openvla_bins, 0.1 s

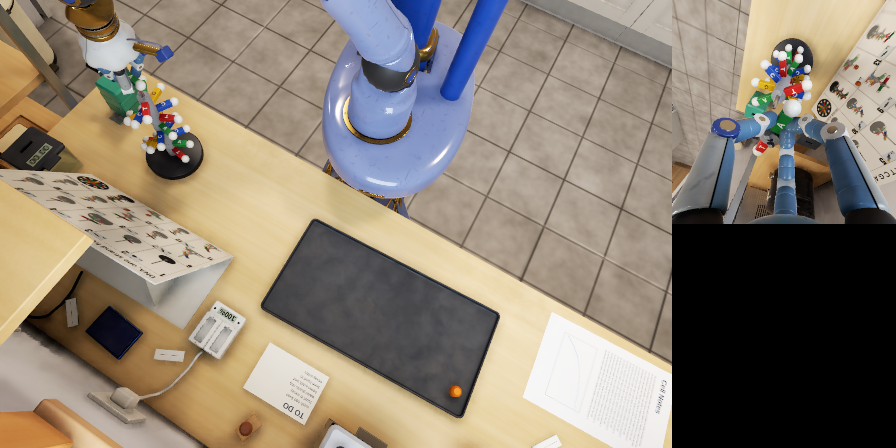R -386 -270 786, -19 20 96, -62 73 -27, 7, tips 0 -17 146, 6 7 143, -5 7 143. Base. Camera 961, 6 -38 -92

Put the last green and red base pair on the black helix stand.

129 128 130 128 128 129 6 128 128 128 128 128 128 128 128 128 128 128 128
